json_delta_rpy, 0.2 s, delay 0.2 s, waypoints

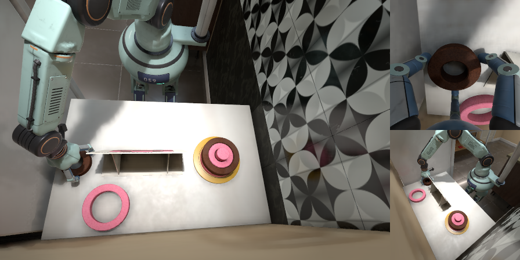R 470 -264 21, 0 0 -100, 34 94 0, 96, tips 0 -58 146, 49 28 147, -47 27 147. Base. Camera 663 33 792, -39 17 -91, 5 98 17

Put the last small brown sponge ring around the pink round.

{"arm": {"grip": 0.56, "thumb": {"thumb_x": 0.0, "thumb_y": 9.6, "thumb_z": 0.0}, "index": {"index_x": -12.6, "index_y": -6.6, "index_z": -1.0}, "middle": {"middle_x": 12.4, "middle_y": -7.7, "middle_z": -1.0}}, "base": {"forward": -0.7, "left": -0.3, "turn_left": 0.0}}
